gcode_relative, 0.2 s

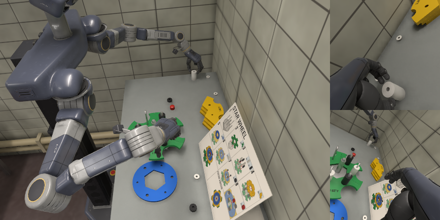R 370 -296 315, 10 19 -98, 46 86 21, 96, tips 15 -12 123, 24 106 124, 6 106 126, -10 40 66, -21 39 60. L 573 456 67, 0 0 -100, -87 50 0, 39, tips 15 -19 124, 24 -74 125, 6 -73 125, -10 -40 66, -21 -39 59. Base. Camera 390 -835 974, -2 72 -69, 100 -5 -7

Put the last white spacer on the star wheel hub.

T2 G91 G1 X-0.2 Y-1.2 Z-9.8 A0.0 B0.0 C0.0 S32.2
T2 M100 (thumb) 0.1 -1.2 0.0
T2 M100 (index) 0.0 1.8 0.0
T2 M100 (middle) 0.0 2.5 0.0
